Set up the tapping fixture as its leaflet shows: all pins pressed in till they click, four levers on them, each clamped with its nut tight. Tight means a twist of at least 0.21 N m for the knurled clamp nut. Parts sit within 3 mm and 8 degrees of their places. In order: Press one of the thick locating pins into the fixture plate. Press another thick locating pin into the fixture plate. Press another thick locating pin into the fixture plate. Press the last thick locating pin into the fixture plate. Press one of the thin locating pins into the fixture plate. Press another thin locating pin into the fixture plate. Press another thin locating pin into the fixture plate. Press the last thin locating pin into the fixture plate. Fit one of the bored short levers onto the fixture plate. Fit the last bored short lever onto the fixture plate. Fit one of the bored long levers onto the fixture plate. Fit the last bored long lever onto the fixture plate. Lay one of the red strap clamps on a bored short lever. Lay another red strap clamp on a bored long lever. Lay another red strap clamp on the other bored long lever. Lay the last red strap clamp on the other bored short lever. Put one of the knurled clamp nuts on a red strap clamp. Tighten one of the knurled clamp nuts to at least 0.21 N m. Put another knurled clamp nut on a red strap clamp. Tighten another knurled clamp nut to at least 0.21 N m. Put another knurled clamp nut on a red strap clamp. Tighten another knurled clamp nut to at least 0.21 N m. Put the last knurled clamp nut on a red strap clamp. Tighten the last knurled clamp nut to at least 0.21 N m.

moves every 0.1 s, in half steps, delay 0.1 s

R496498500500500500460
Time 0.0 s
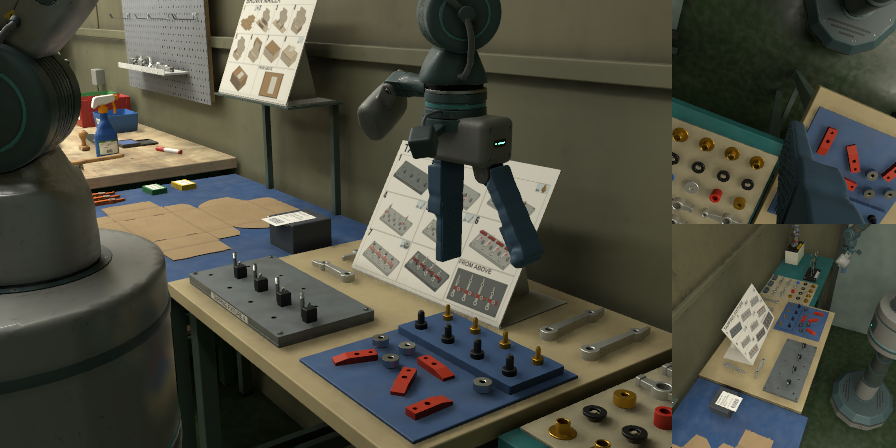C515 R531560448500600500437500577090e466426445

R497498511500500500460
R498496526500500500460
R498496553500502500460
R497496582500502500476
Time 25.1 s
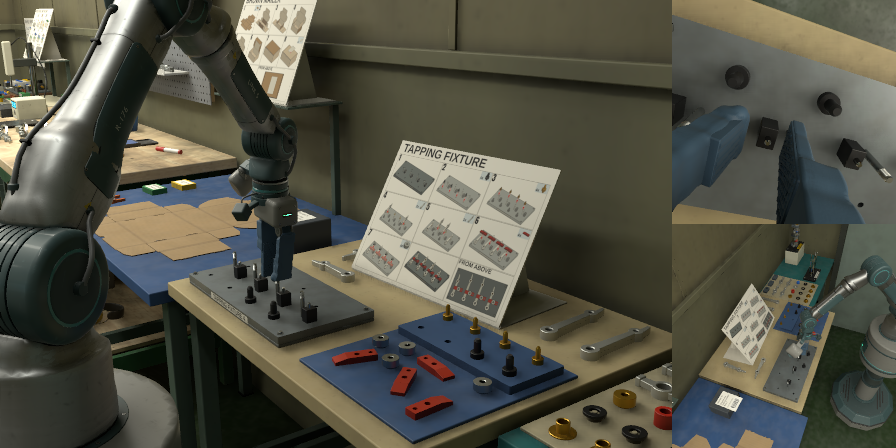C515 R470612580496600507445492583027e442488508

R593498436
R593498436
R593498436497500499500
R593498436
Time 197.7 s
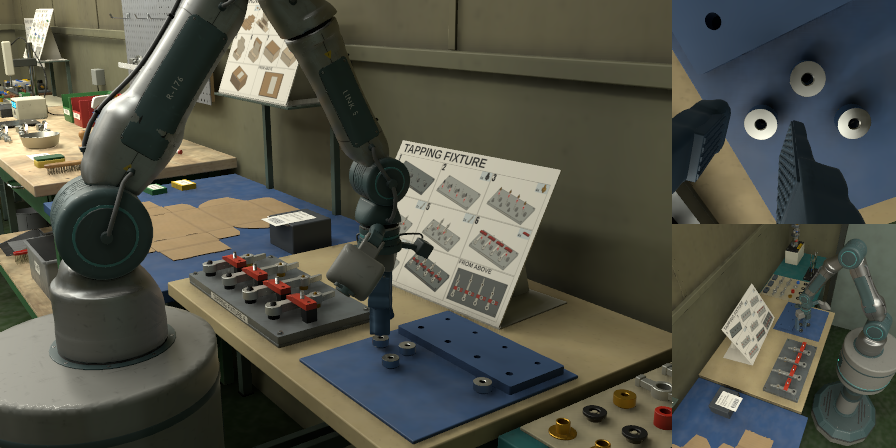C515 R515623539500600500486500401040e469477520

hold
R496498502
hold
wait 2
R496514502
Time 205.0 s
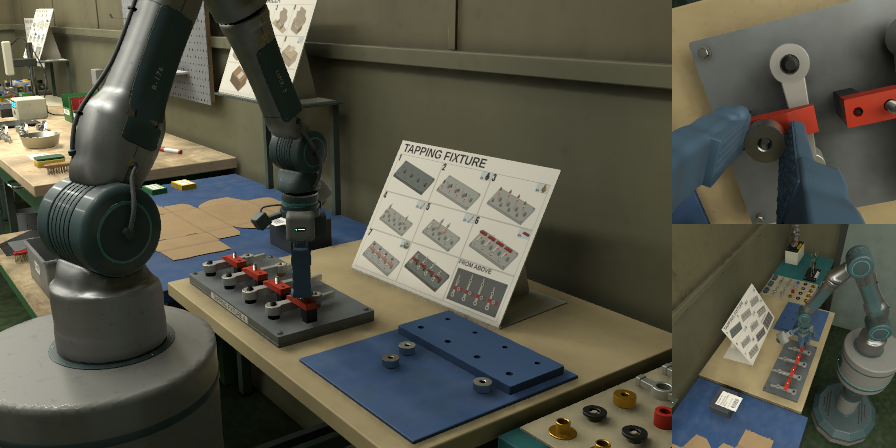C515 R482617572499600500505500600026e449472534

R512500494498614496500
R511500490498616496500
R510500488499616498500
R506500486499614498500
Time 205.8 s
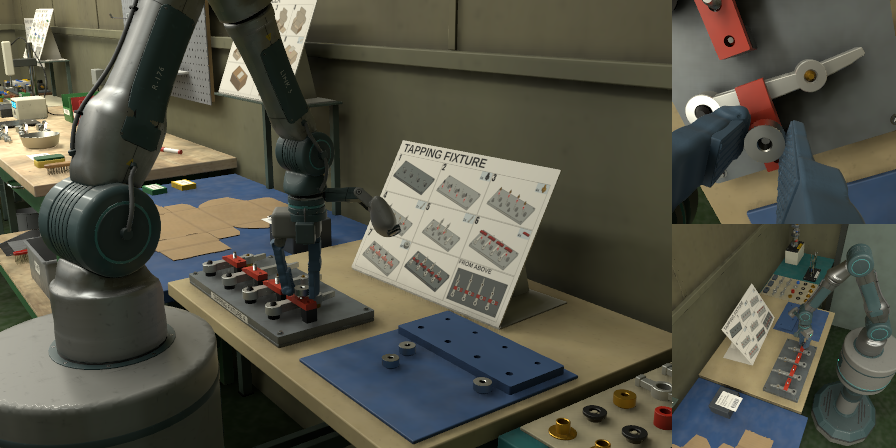C515 R486617568500600501599500485026e451472532

R495500489498568501509
R497500495498526501500
hold
R499498498
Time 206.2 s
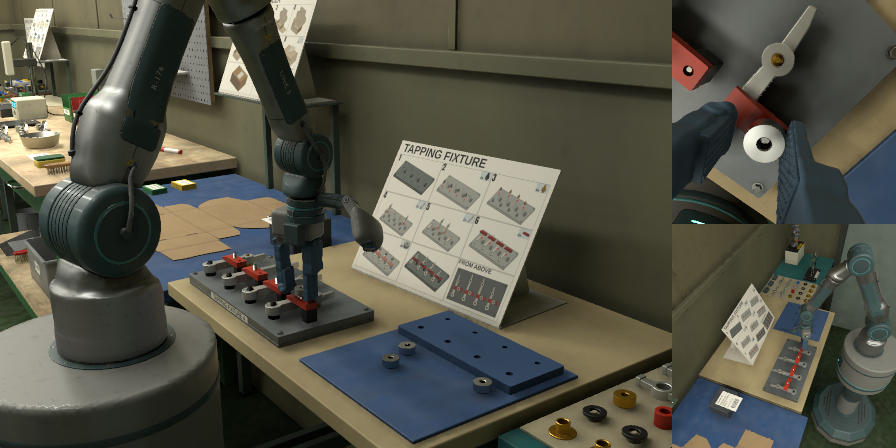C515 R485618566500600501584501446035e450471531

hold
hold
hold
R505496504500450500500
R509494509500400500500
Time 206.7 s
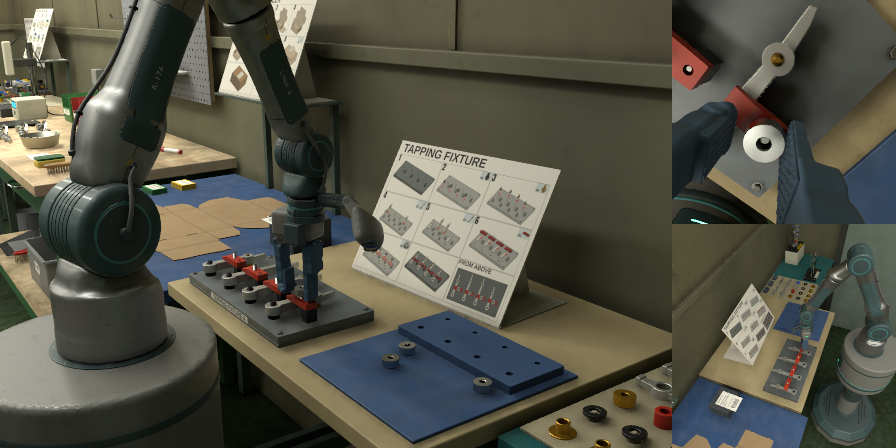C515 R486617567499600500591501458035e451472531

R506494515500378500500
R499496516502378499500
R494498514502376499500
R491498514502376499500
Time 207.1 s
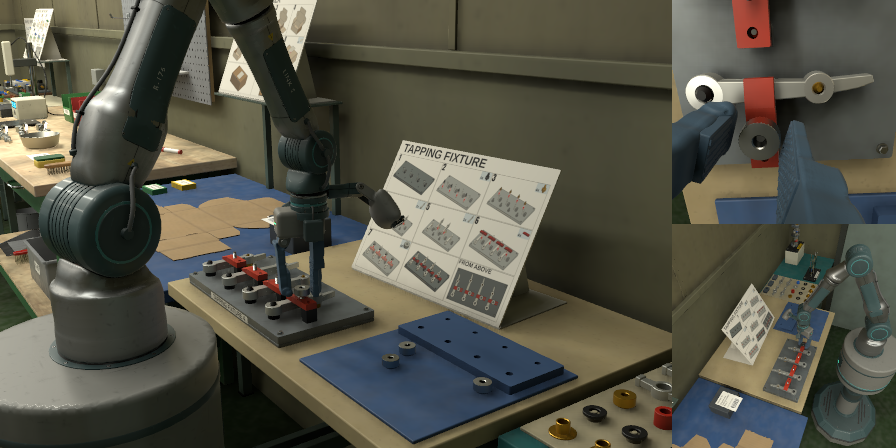C515 R486617570500600500594500534035e451472532

R488498511500378500500
R484498508501378502500
R482498505501378502500
R483498502503378501500
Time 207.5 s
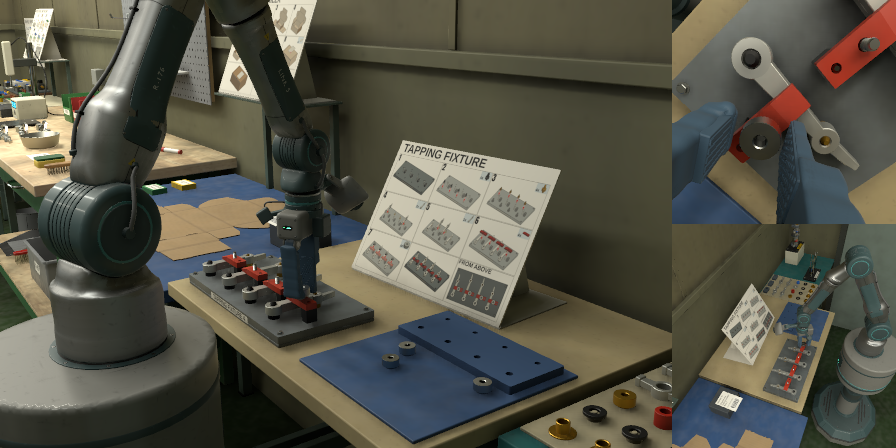C515 R484617572500600499532501595035e450472534

R483498497501378502500
R483498493501378502500
R484498490501378502500
R485498488501378502500
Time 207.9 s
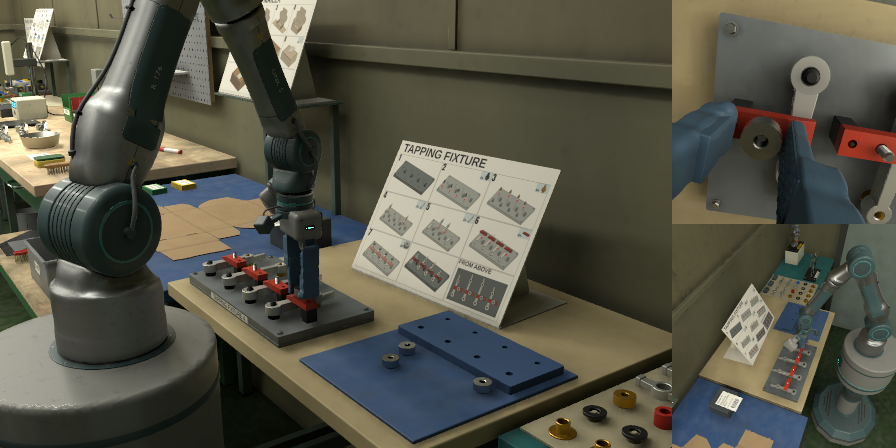C515 R480617572500600500446501584035e448472534

R487498484500378500500
R493498481500378500500
R497498481500378500500
R500498482499378503500
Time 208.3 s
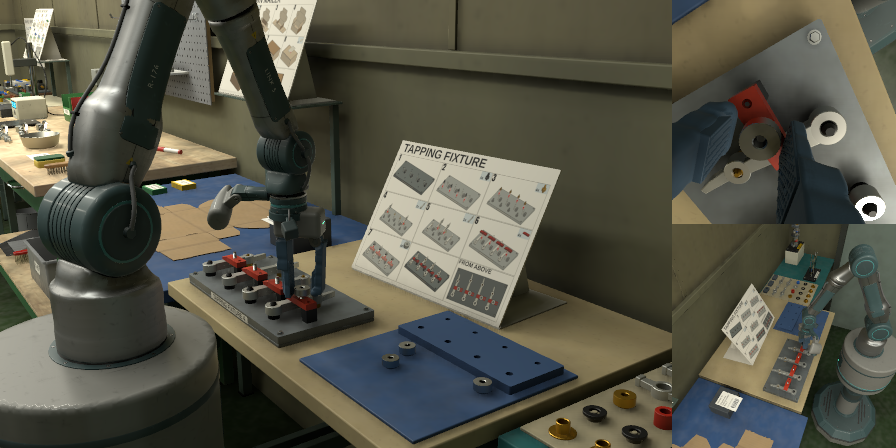C515 R478617569501600500401501510035e446471532

R504496482498376501500
R507498483500376500500
R510498484500378500500
R512498487500378500500
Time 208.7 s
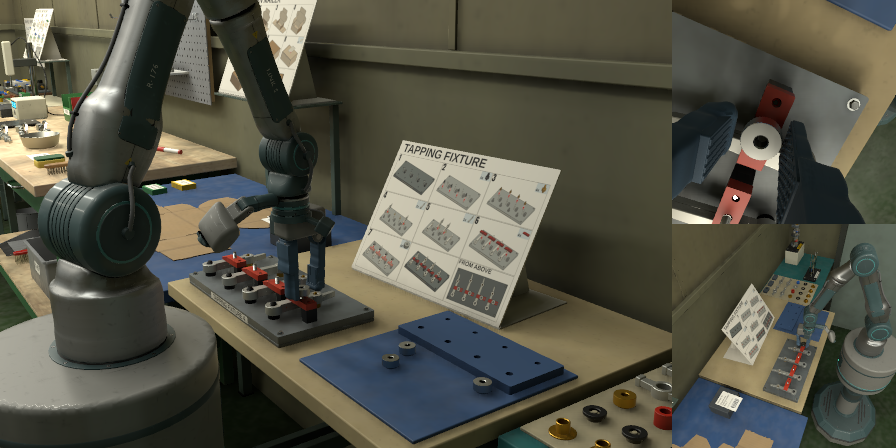C515 R479617565500600501430501428035e447470530

R516498492499378498500
R516498496499378498500
R514500502499378498500
R513500507500384500465
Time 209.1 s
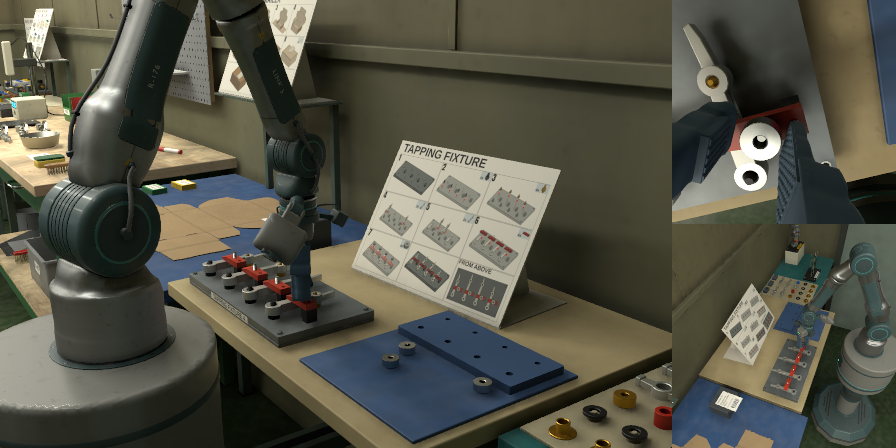C515 R483617564500600501512501401035e449470529

R507500505500426500500
hold
hold
hold
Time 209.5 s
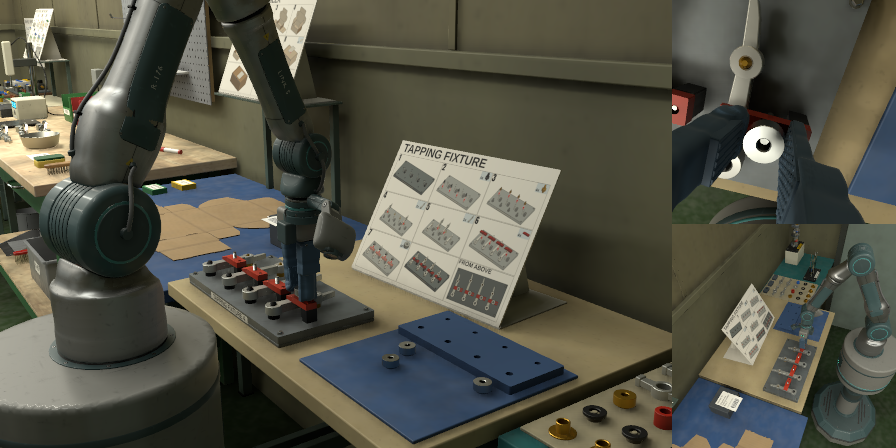C515 R484617565499600500553500415027e450471530

R498498496500500500500
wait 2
R493498495500550500500
R487498496500600500500
R485498497500622500500
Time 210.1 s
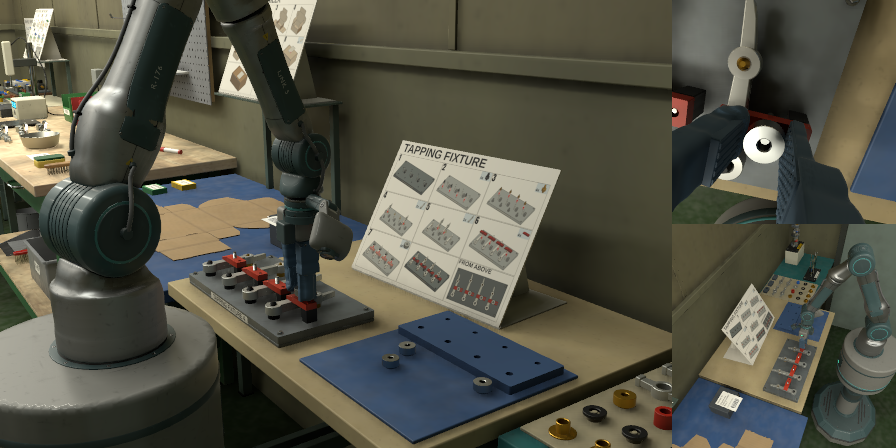C515 R484617565500600500531500405026e449471530

R484498499500622500500
R484498504501622502500
R485498506501622502500
R488498508501622502500
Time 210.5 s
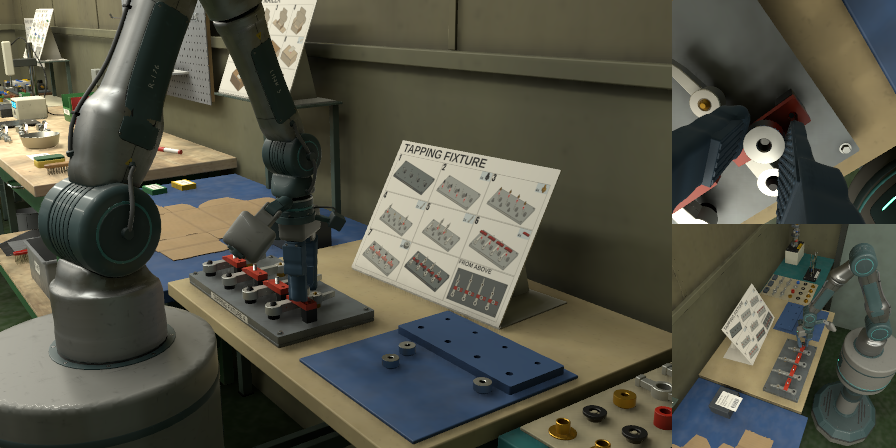C515 R481617565501600500456500410026e448470530

R489498510501622502500
R493498513503624501500
R496498513502624499500
R500498513502622499500
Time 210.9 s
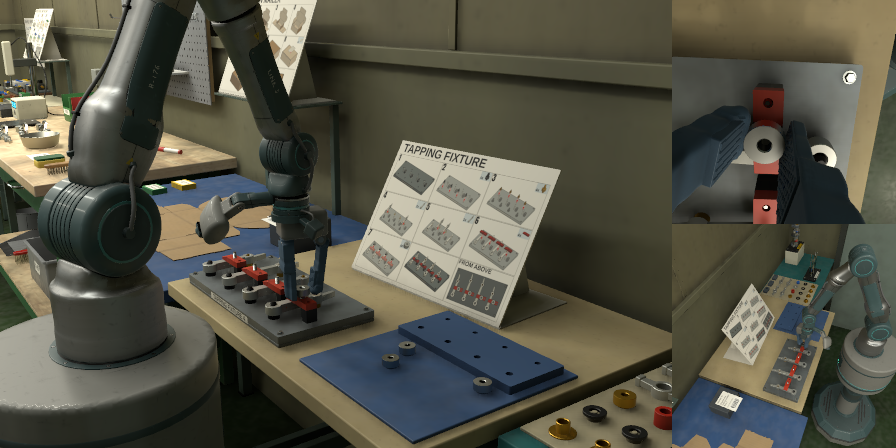C515 R479618567500600499402500479026e447471532

R503498514502622499500
R506498512504622498500
R510498511504622498500
R511498508501622497500
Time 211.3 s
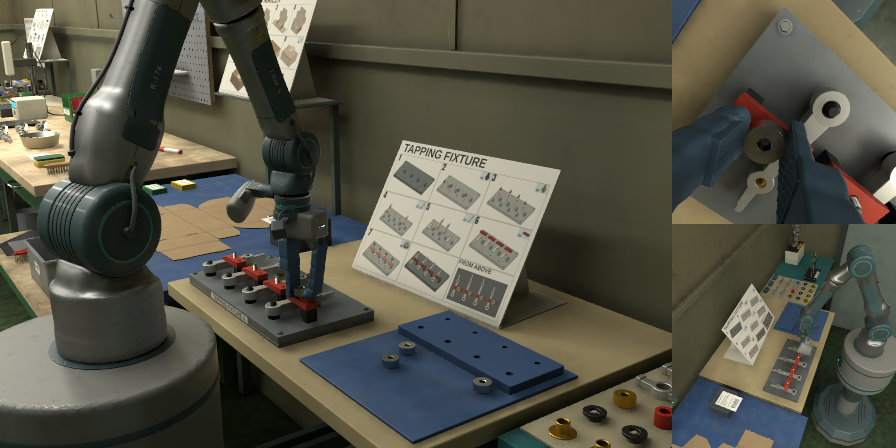C515 R480618570499600499423500563026e448472533

R513498504501622497500
R514498502501622497500
R514498497501622497500
R513498495498622496500
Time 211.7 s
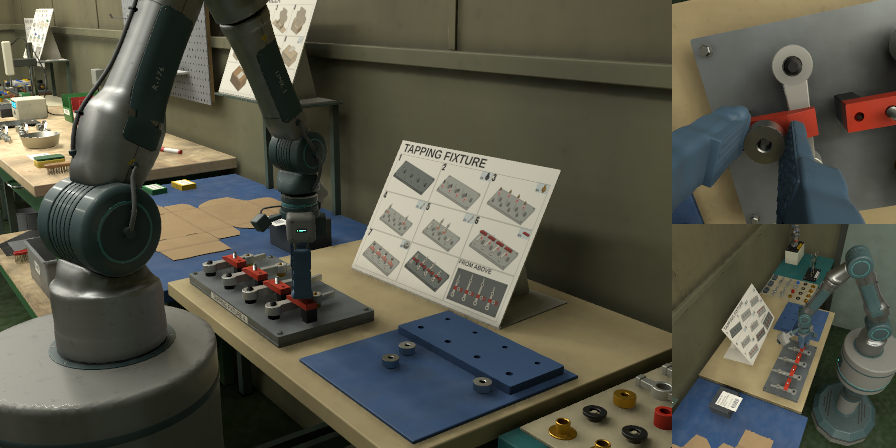C515 R483618572499600500513500599026e450472534

R513498491498622496500
R510498488499622498500
R509498486499622498500
R505498484497622499500
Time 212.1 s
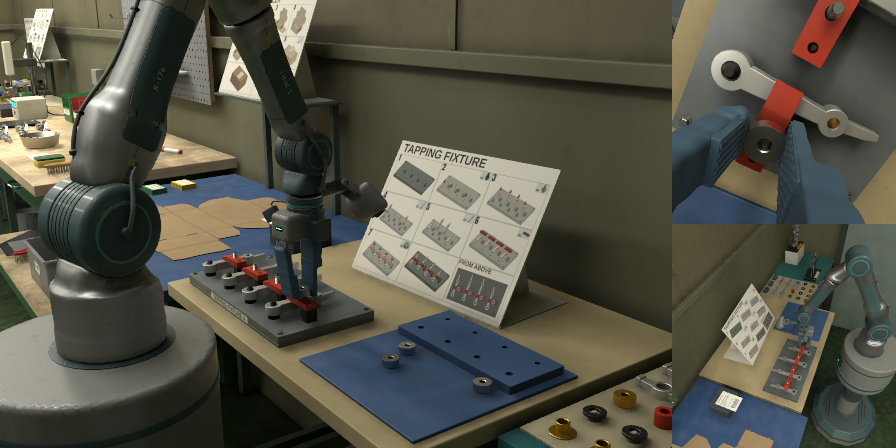C515 R485618570499600501579500561026e451472533

R503498483497622499500
R498498483497622499500
R496498484497614499510
R496498488498572501509
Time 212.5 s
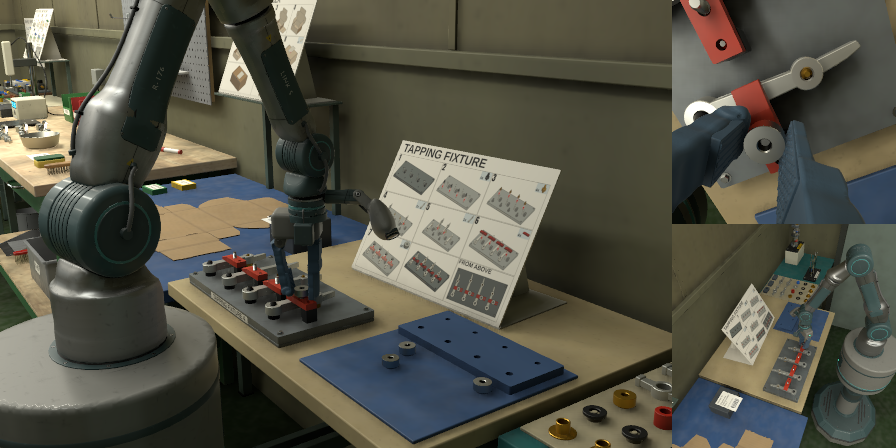C515 R486618568500600501597500477026e451472532

R497498495498528501500
hold
hold
hold
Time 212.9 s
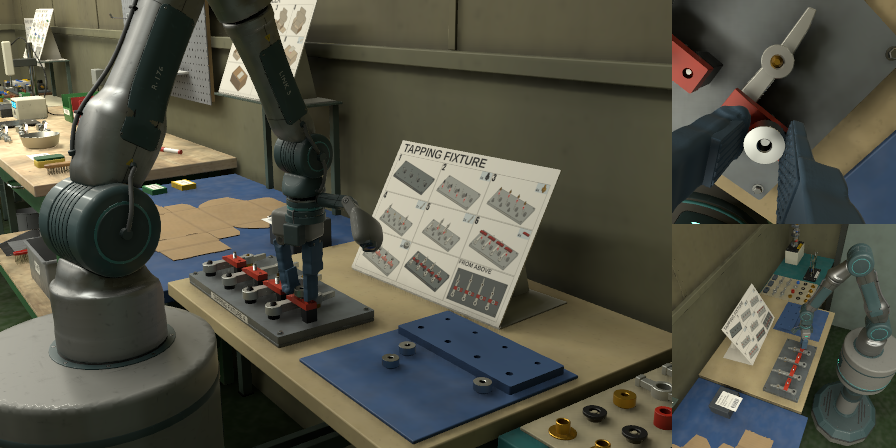C515 R485618567500600501584500446026e450472531

hold
hold
hold
hold
R504494503500450500500
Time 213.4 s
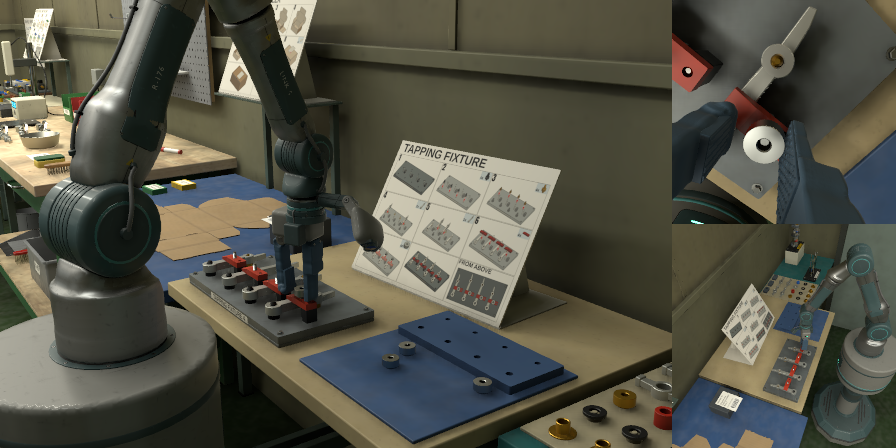C515 R485618567500600500585500447035e451472531

R508492507500400500500
R505494513500378500500
R499498516500376500500
R495498516502376499500
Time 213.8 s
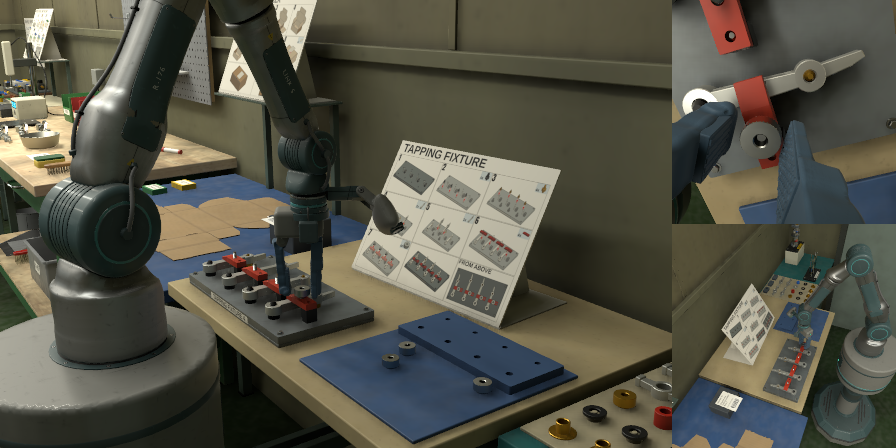C515 R486617569500600500599500512035e451472532

R491498514503378501500
R488498511501378502500
R484498508500378500500
R482498505503378501500
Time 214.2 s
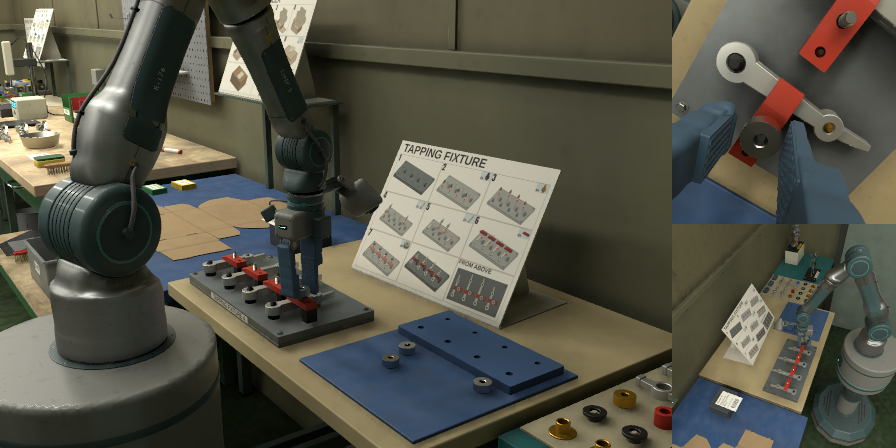C515 R485617572500600499552501585035e450472534

R482496500503378501500
R482498496501378502500
R481498494500378500500
R485498492501378502500
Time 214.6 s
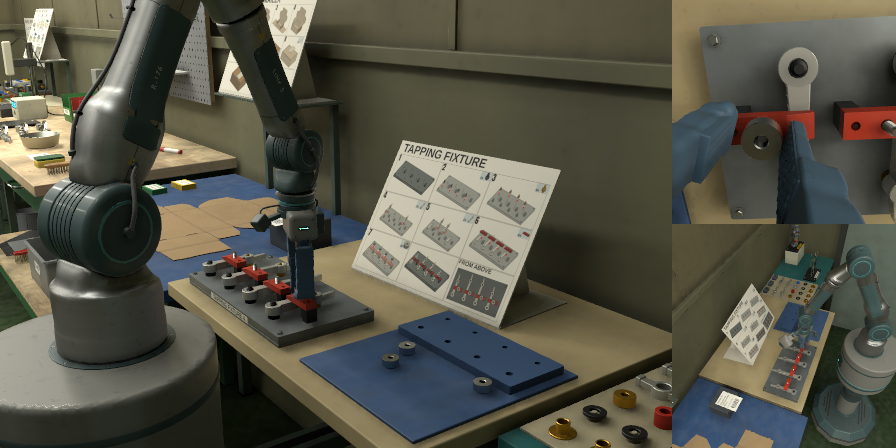C515 R481617572500600499466501594035e448472534

R486496487501378502500
R489498483501378502500
R493498481500376500500
R497498481500376500500
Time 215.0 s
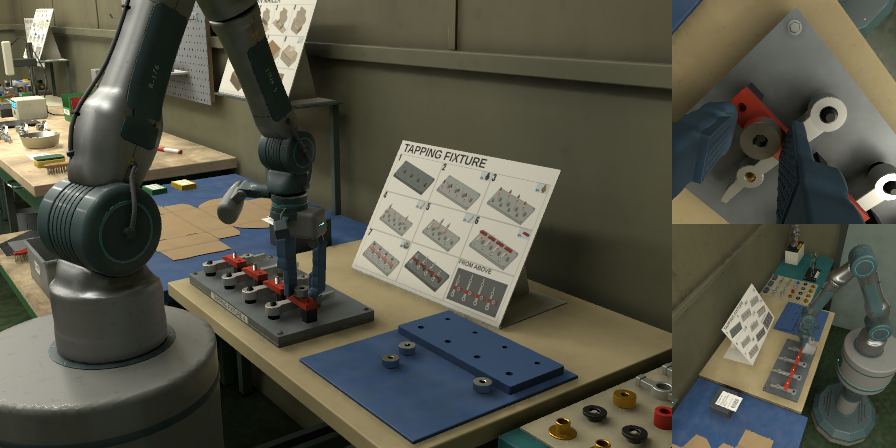C515 R478617570500600500405500532035e447471532

R500498482498378501500
R503498483498378501500
R507498483500378500500
R510498484500378500500
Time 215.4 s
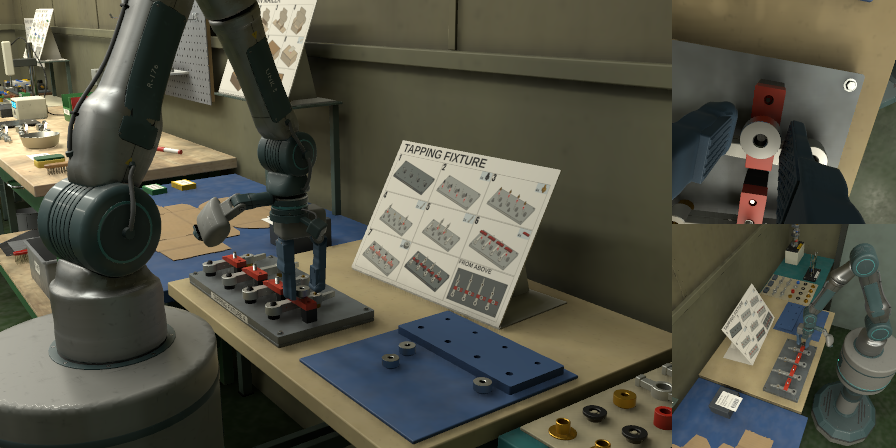C515 R479617566500600501422501437035e447470530

R513498486500378500500
R516498492499376498500
R516498496499376498500
R513500503499378498500
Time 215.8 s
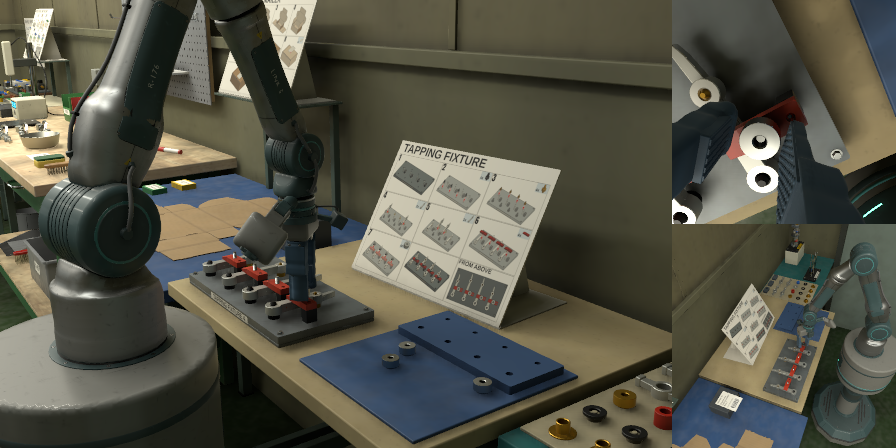C515 R482617564500600501490501401035e448470529

R513500507500386500465
R507500505500428500500
R502498499499472498500
hold
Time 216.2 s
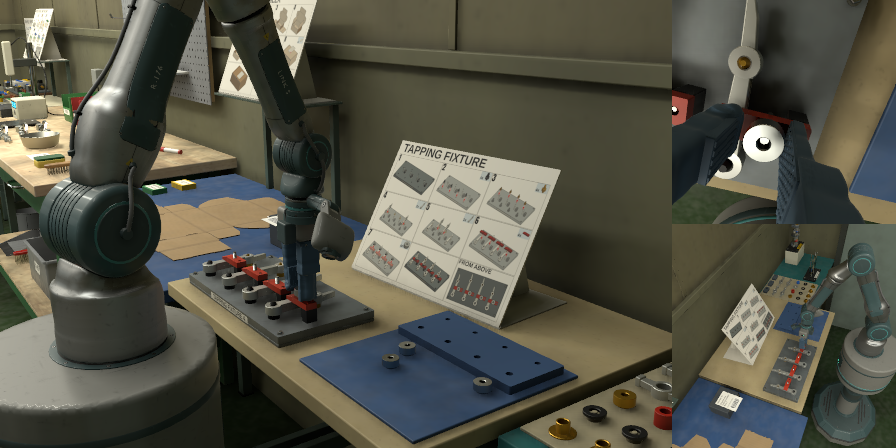C515 R484617565499600500553501415027e450471530

hold
R498498496
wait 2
R493498495500552500500
R487498496500600500500
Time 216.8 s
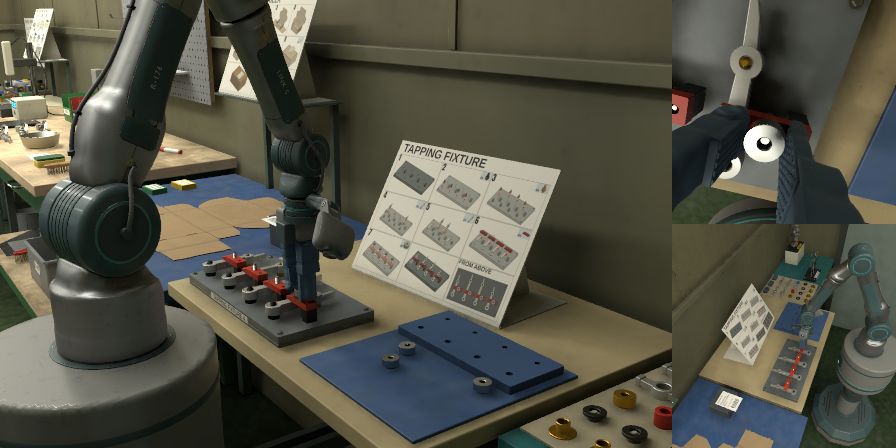C515 R484617565500600500554500416026e450471530

R485498497500622500500
R484498499501622502500
R484498504501622502500
R485498506501622502500
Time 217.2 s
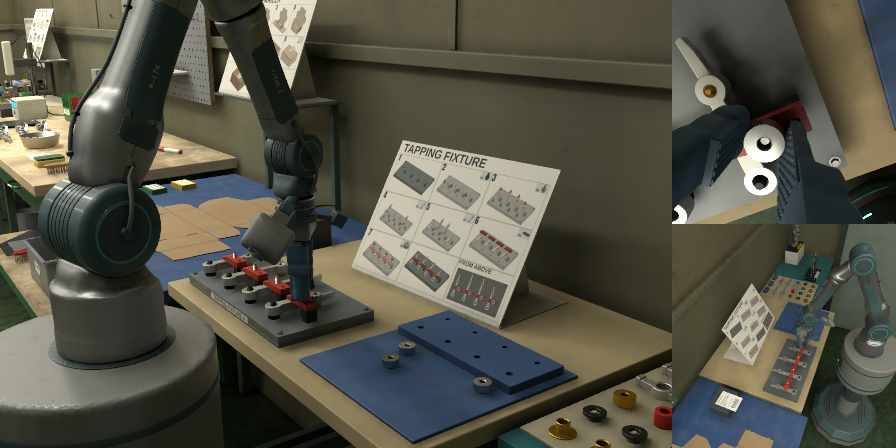C515 R482617565501600500477500403026e448470530

R488498508503624501500
R489498510503624501500
R493498513503622501500
R496498513503622501500
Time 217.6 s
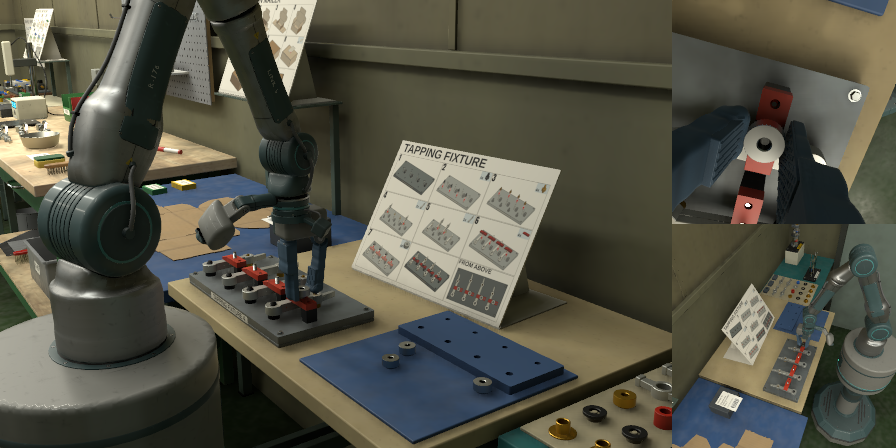C515 R479617567501600499409500458026e447471531

R500498513502622499500
R505498513502622499500
R506498512502622499500
R509498509503622496500
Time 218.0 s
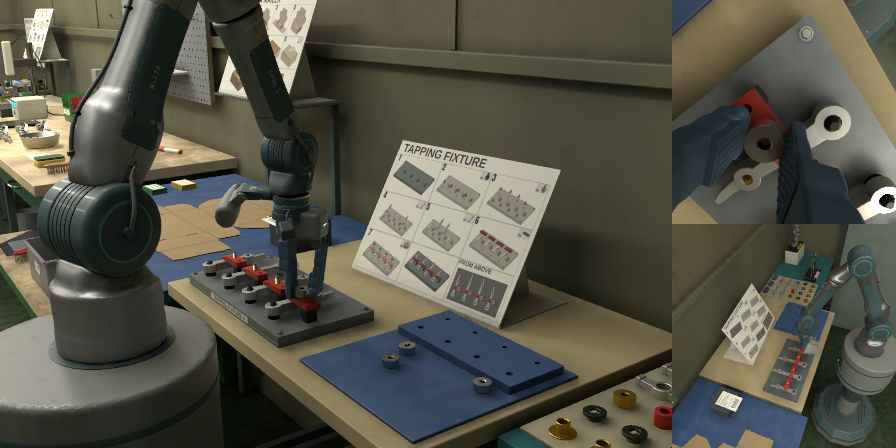C515 R479618570500600499410500544026e448471533

R511498508501622497500
R513498504501622497500
R514498502501622497500
R514498497501622497500
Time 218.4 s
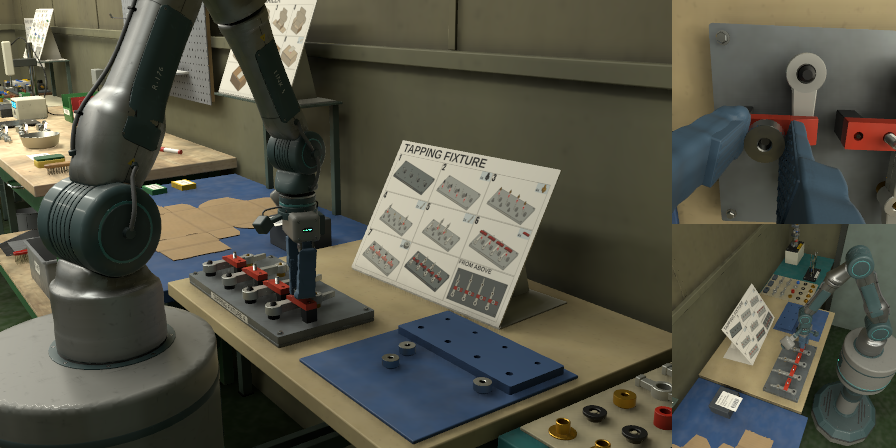C515 R481618571499600499479500598026e449472534

R512498494498622496500
R513498491498622496500
R510498488499622498500
R508498485497622499500
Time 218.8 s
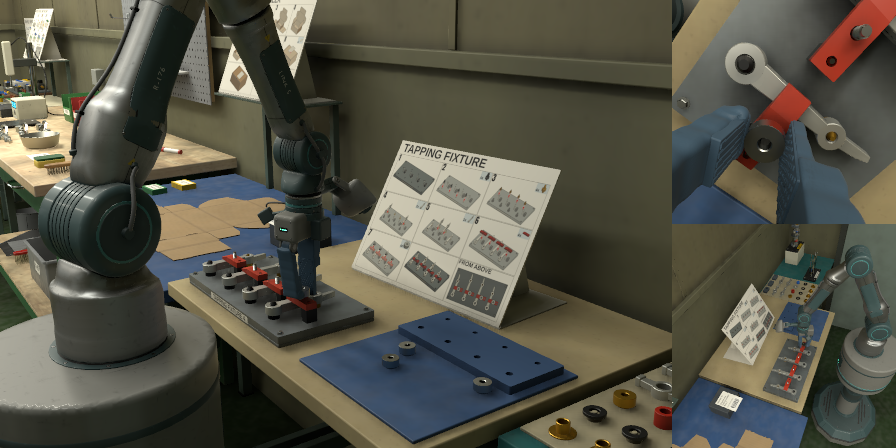C515 R484618571499600500563500577026e450472533

R505498484497622499500
R503498483497622499500
R498498483498622501500
R496498484498614501510
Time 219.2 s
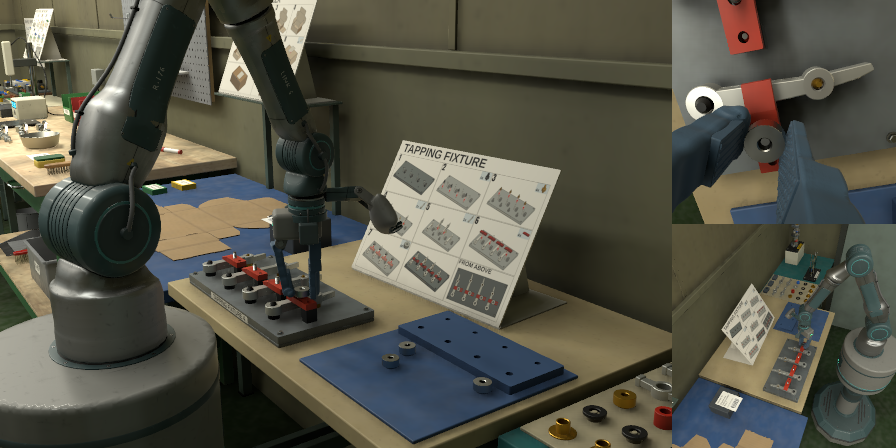C515 R486618568500600501600500499026e451472532

R495498489498572501509
R496498493498528501500
R498498496
hold
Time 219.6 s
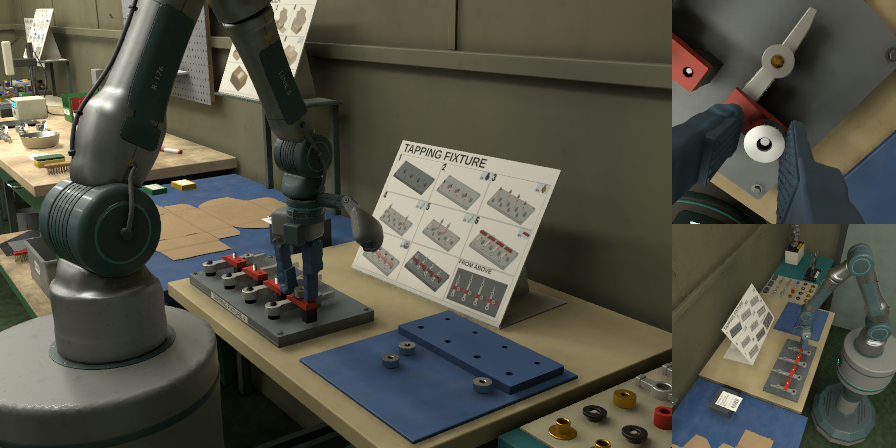C515 R485618566500600501584500446035e450471531

hold
hold
R504496503500450500500
R507492510500400500500
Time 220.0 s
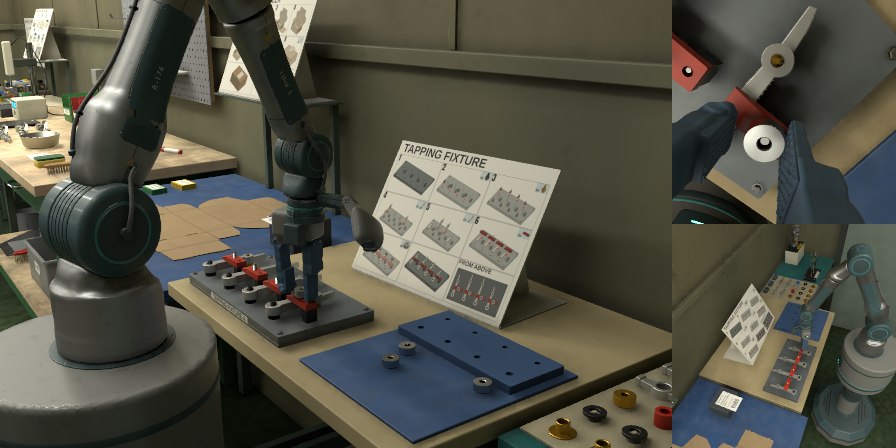C515 R485618566500600500585500447035e451472531

R505494513500376500500
R501496515500376500500
R494498514500378500500
R489498514502378499500
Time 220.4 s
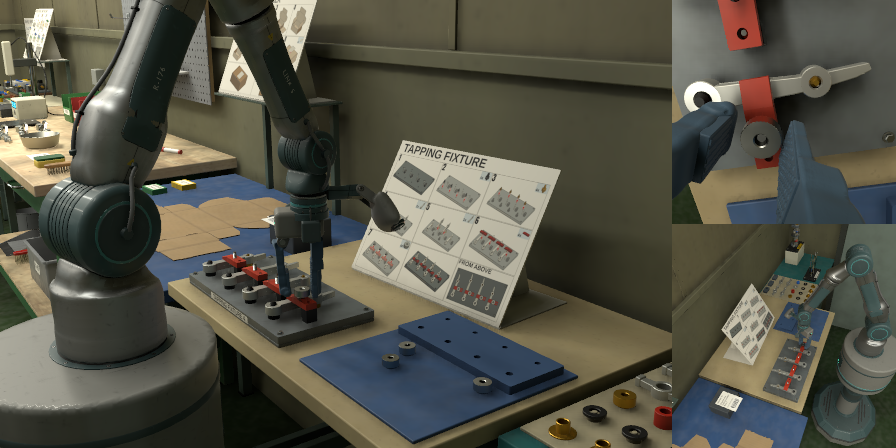C515 R486617569500600499597501524035e451472532

R488498511503378501500
R486498507501378502500
R484498504501378502500
R480498501501378502500
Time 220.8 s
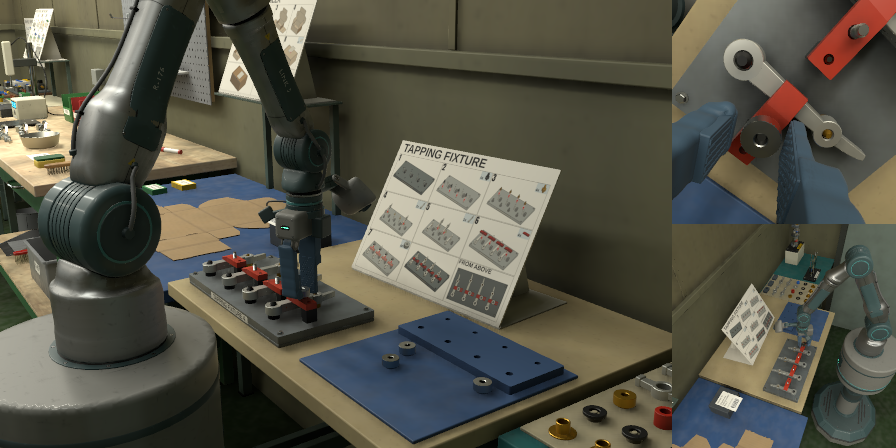C515 R484617572500600499542501591035e450472534

R480498497503378501500
R481498494503376501500
R486498489501376502500
R486498487500378500500
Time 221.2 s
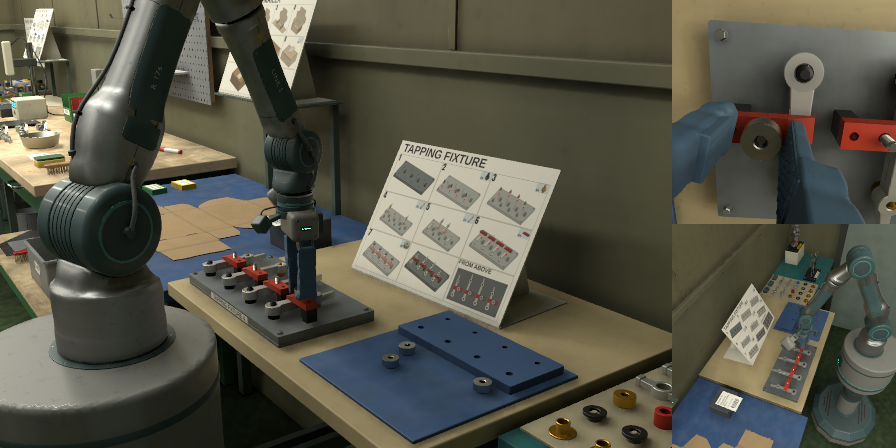C515 R480617572500600500455500589035e448472533

R490498485500378500500
R492496484500378500500
R497498481498378501500
R499498480498378501500
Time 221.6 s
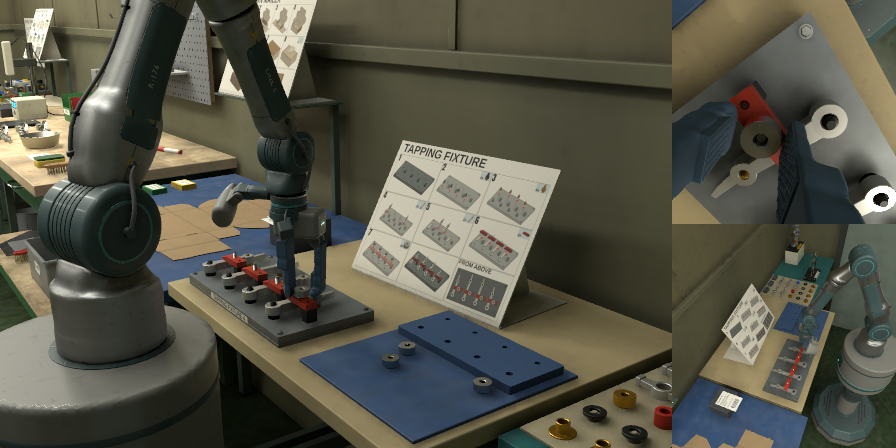C515 R478617569501600500402501521035e446470532

R504498482498378501500
R507498483500378500500
R510498484500378500500
R512498487500378500500
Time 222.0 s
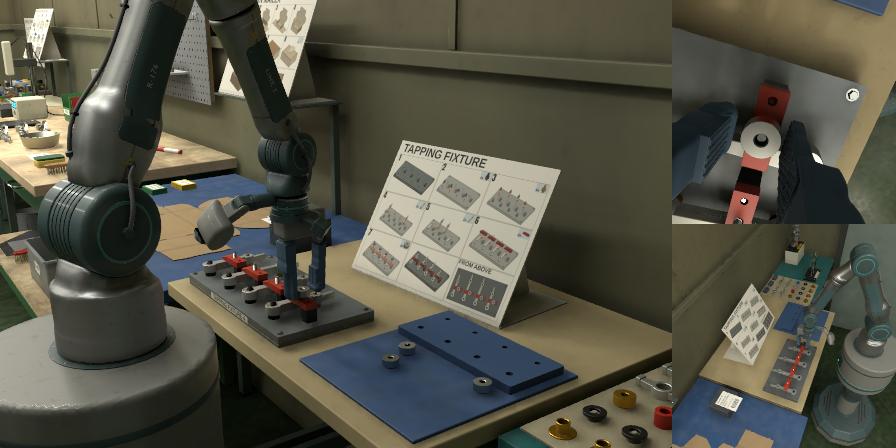C515 R479617566500600500422501437035e447470530

R514498493498376501500
R516498496499376498500
R514498502499378498500
R512500505499386498465
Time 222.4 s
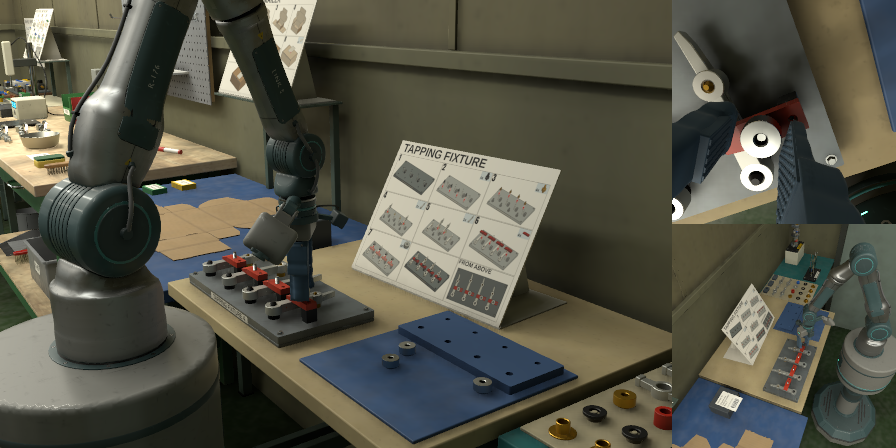C515 R482617564500600500501500400035e449470529

R507500505500428500500
R503500501500472500500
hold
hold
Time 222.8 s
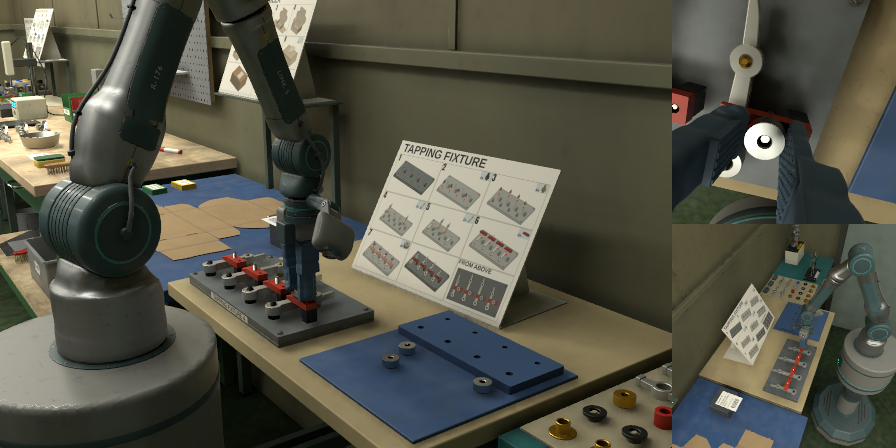C515 R484617565499600500554500416027e450471530

hold
R494498496502552499500
R488498495502602499500
R485498497500622500500
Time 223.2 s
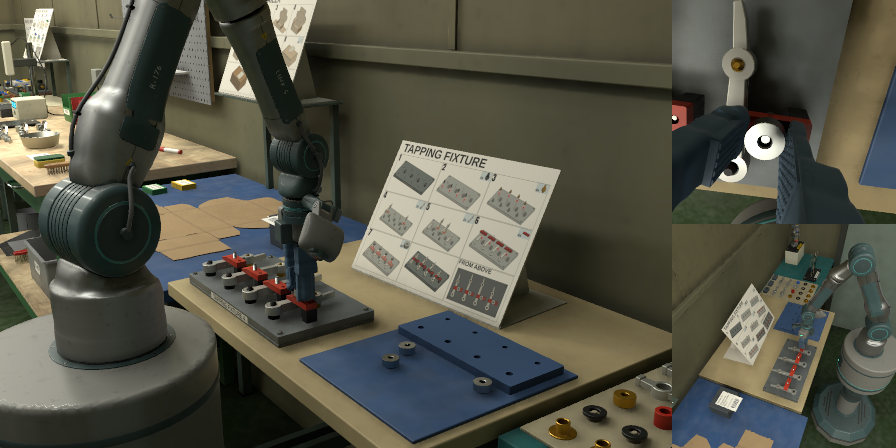C515 R483617565501600500532500405026e449471530

R484498499499622503500
R486498503501622502500
R487498505501622502500
R488498508503622501500
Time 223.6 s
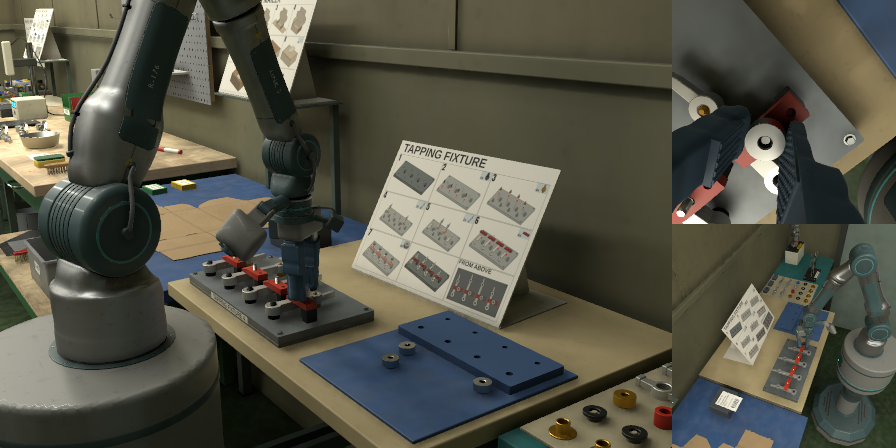C515 R481617566501600499446500416026e448470530

R489498510503624501500
R492498511503624501500
R497498511502622499500
R499498512502622499500
